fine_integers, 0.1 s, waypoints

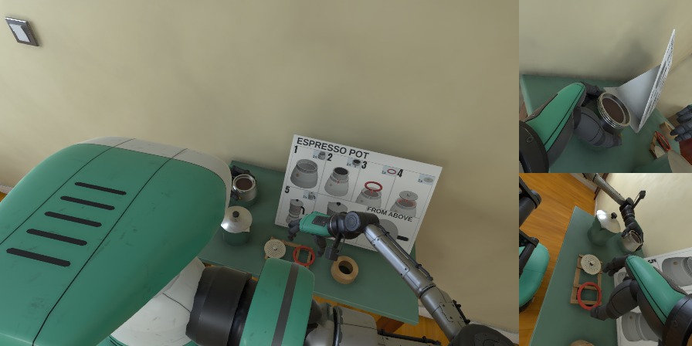R 369 -229 74, 0 2 -100, 34 94 2, 75, tips 15 2 125, 23 91 126, 7 92 125, -10 40 66, -22 39 59. L 533 11 45, -34 -90 -26, -94 35 -1, 78, tips 16 1 125, 21 -90 126, 4 -95 125, -13 -97 121, -28 -93 108. Base. Camera -124 -202 876, 66 16 -74, 29 -96 4
36860,-22934,7434,-5437,-30876,-295,7466,1484,190,12474,2335,9138,12576,656,9175,12543,-974,4026,6595,-2171,3944,5943,53324,1099,4503,10861,-15889,8475,7818,1562,93,12462,2091,-8979,12625,398,-9471,12534,-1257,-9659,12147,-2831,-9258,10805,0,0,0

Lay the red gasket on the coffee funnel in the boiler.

36733,-23257,5350,-3229,-31265,-49,7553,1486,105,12469,2331,9187,12572,653,9246,12542,-974,4026,6604,-2155,3946,5953,53335,1109,4461,10877,-15812,8438,6338,1404,-2463,12379,2105,-8013,12690,402,-8804,12522,-1171,-9262,12204,-2807,-9167,10814,37,-12,8
